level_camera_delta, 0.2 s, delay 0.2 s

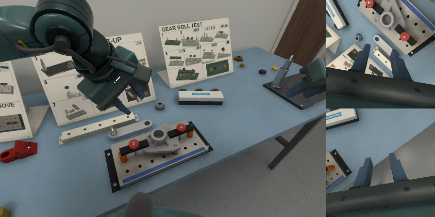R 357 248 334, 1 87 50, 100 0 -2, 34. L -73 244 292, 23 91 35, -62 41 -67, 40. Base. Camera 483, 0 67 74, 100 0 0

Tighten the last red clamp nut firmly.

done
